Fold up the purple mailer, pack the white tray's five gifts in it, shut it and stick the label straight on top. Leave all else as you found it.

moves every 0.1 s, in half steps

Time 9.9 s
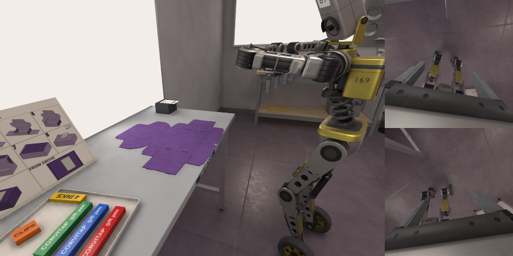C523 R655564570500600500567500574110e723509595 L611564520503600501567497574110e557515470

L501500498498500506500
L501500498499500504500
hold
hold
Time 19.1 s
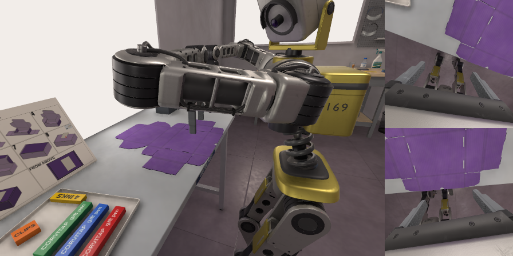C523 R519564466500600500527500596110e568509519 L500564402500600500527500596110e475513334

R498500499 B500500461
B500500469
B500500477
B500500486
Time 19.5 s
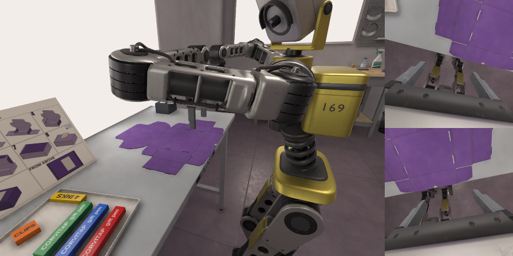C523 R526564471500600500536500593110e581509519 L502564409500600500537500593110e470513345

L501500498
hold
hold
hold
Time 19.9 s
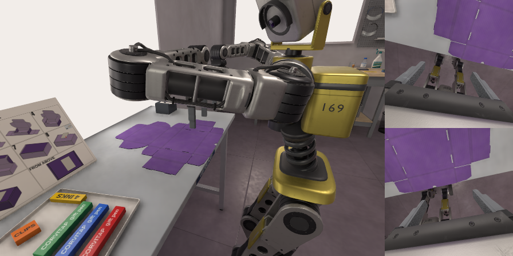C523 R527564472500600500537500593110e582509519 L502564410500600500537500593110e469513346

hold
R492510503 L503510510500512500497
R481522510501500503500 L508522523499528502490
R463540518502500505500 L513536537499548502500
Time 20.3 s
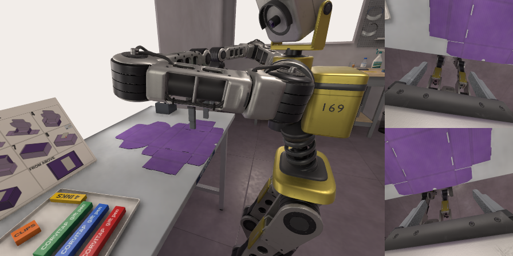C523 R524567473499600501537500593110e581510519 L503567413499600500551501586100e469514349

R450556524502500505500 L517548550499564502493
R442566527502500507500 L520554555499570504500
R442568529503502508500 L521554557499572504493
R442568529503500508500 L521554557499572502500
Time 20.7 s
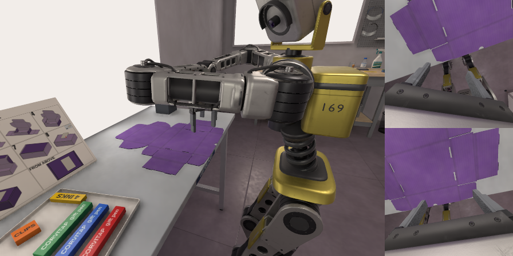C523 R512581479495600503538500593110e574515519 L508578425497600499587503548086e470521363

R440570528503500508500e464522493 L519554557499572502493e512524563
R440570528503500508500e462522492 L521554557500572504500e522520560
R441570524503500508500e459526489 L521554557500572504493e520524559
R447576514502500507500 L521554557499572502500
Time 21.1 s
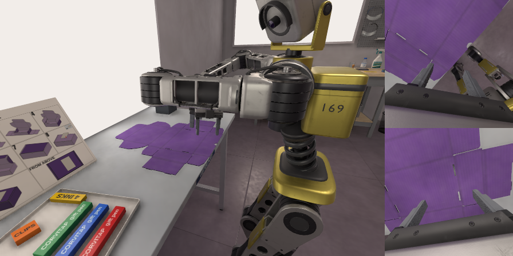C523 R499597484490599505538500593110e566520517 L512591438494600501600506496072e474526376

R454576504502500507500 L518554552499568502500
R470560499 L515550540499552502500
R485540499 L510548525501534503500
R496530499 L504546512502516501500
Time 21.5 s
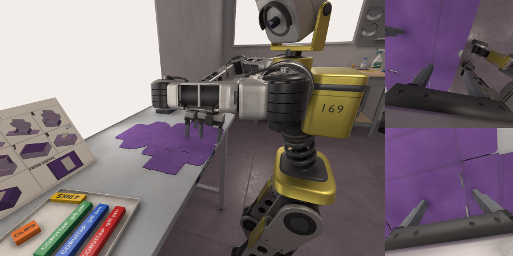C523 R494608485488599505538500593110e559527514 L515600445493600502593507464072e479533385

R500526500 L501542503500504500503
R500516500 L500526500
L499510502500500500496
hold
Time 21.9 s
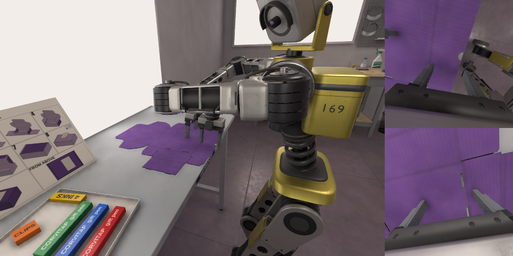C523 R494609484487599505538500593110e559528514 L515606445493600502592507462070e480536386

hold
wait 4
L496500500
hold
hold
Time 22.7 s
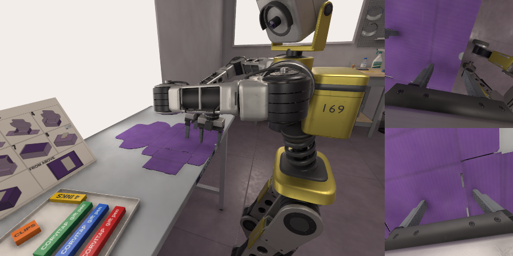C523 R494609484487599505538500593110e559528514 L515606445493600502592507462070e479536385

hold
R487516489 L490502494
R473516475 L480502486
R466518465 L475502482e487492478
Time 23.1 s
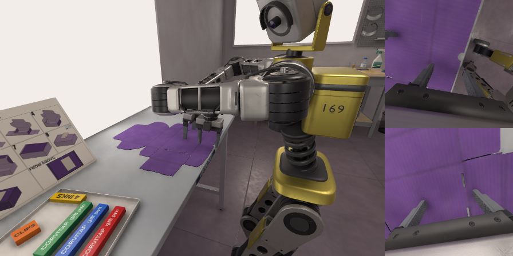C523 R490609482487599505538500593110e556528513 L512606443493600502592507462070e478536383

R468518466 L477500481e487490478
R467518468 L479500481e487490478
R468518466 L477502482e488498476
R466518465 L475502482e490500477
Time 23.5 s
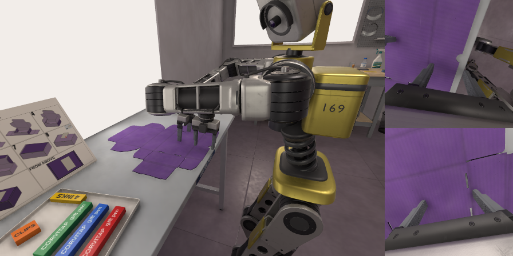C523 R484609475488599505538500593110e549529508 L508606439493600503592507462070e476534378

R470518467 L479502483e490500477
R480518479 L487502489e494500487
R493518491 Le498498495
hold
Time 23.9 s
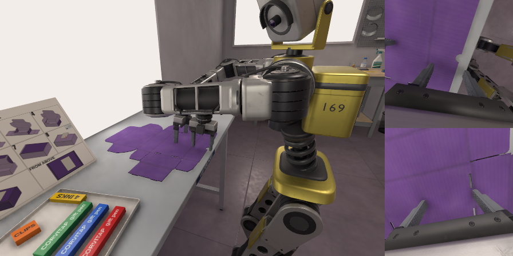C523 R480609472488599505538500593109e544530505 L506606437493600503592507462070e474534375

hold
hold
hold
R499528497 L489514500499500497500
R499536497 L480526501500502496500
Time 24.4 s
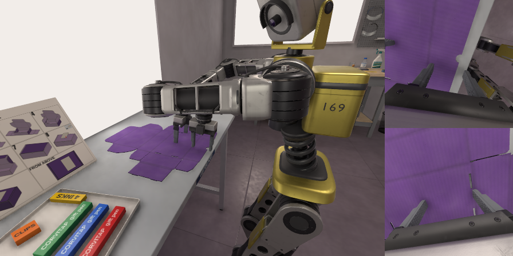C523 R480609472487599505538500593109e544530505 L505607437494600502592507462070e474535375

R499538497 L475522503
L474510507
L477502510
L481500510
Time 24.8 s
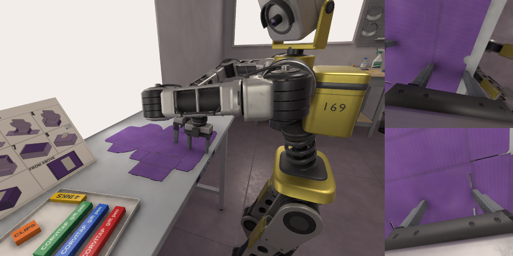C523 R480609472487599505538500593109e544530505 L501610438495600502592505461071e474536374

L484494509501500503500
L488490508
L499492504501498503500
L507500498500498500500
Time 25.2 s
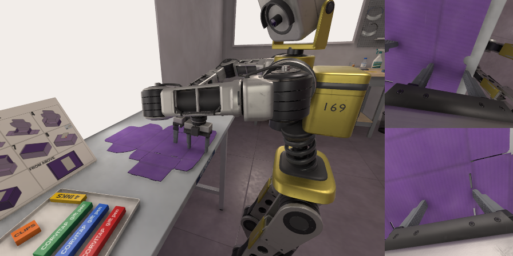C523 R480609472487599506538500593109e544530505 L501608438495600502592506461070e474535374

L505508498
L497512501499500497500
L484510507
L479504509500500500500
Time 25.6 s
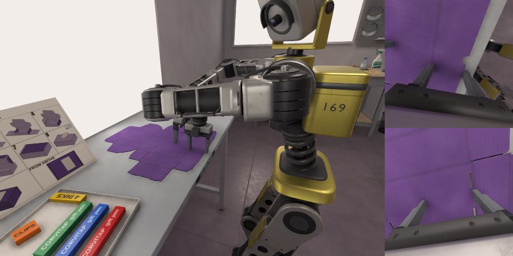C523 R480609472487599506538500593109e544530505 L501610438496600502592504461070e474537374

L484494507506500513500
L487484506513498527500e498472506
L489480506515498534500
L492480505513500533500
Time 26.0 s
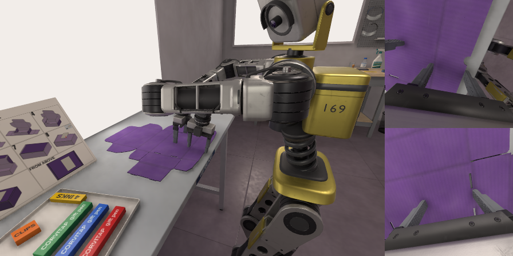C523 R480609472487599506538500592110e544530505 L501608438481598508590520462072e474533375

L492478505514500531500
L492476505514500529500
L489474506511498521500
L486474508504498512500
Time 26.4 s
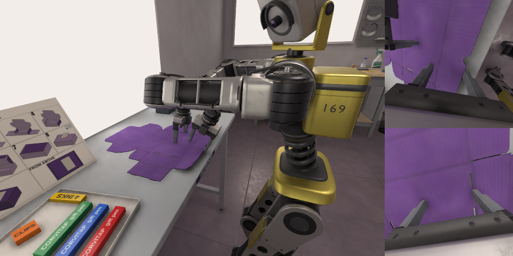C523 R480609472487599506538500592110e544530505 L501603438463592516584540464071e475529378

L479472511
L472468513502500501500
L463472507501500496500
L454480497498498493500
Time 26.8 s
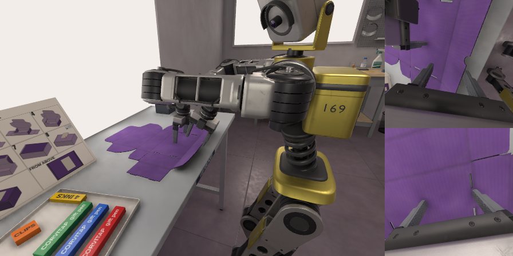C523 R480609472486599506539500592110e544530505 L498597439464592516584539463071e474526376

L441484492494498487500
R507538498499498497500 L434486494491500479500
L428494498489500474500
L429502505489498474500
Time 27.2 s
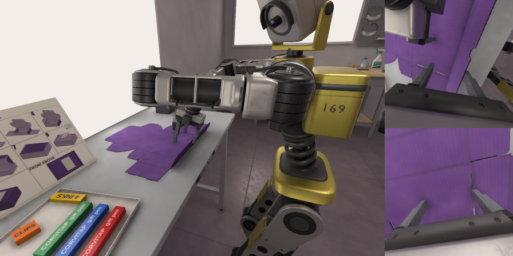C523 R479609472486599506539500592109e544530505 L486594437478597510589524462071e471524367

L434512511488498476500
L438522517490500477500e503518510
L441534520491500479500e507522520
L448544518493500484500
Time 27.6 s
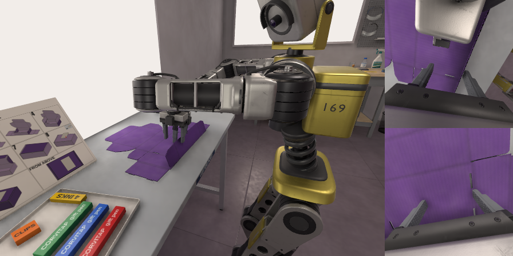C523 R479609472486599506539500592109e544530504 L474597440496600502592504461070e471528369

L460550515
L470548510498500499500
L480534507
hold
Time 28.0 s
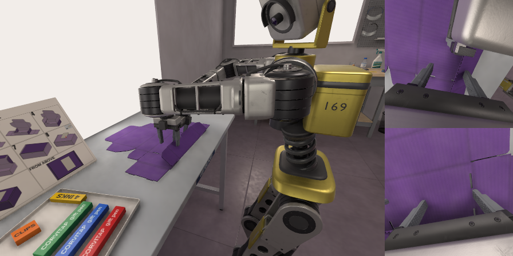C523 R479609472485599506539500592109e544530504 L469603442502600500592498460072e473533372

hold
hold
hold
hold
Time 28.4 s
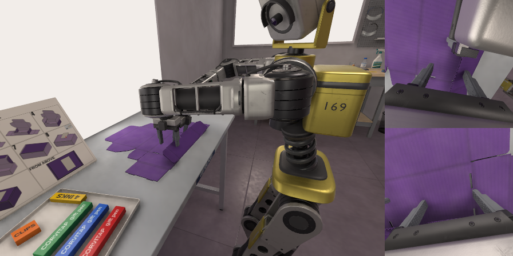C523 R479609472485599506539500592109e544530504 L469603442503600500592498460072e473533373

hold
hold
hold
hold
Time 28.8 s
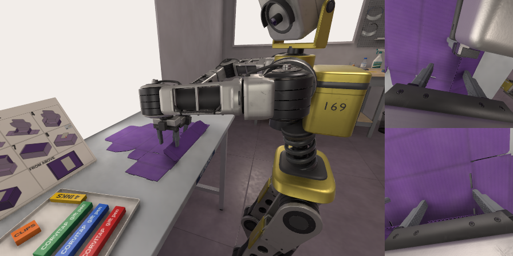C523 R479609472485599506539500592109e544530504 L469603442502600500592498460071e473533373

hold
hold
hold
hold
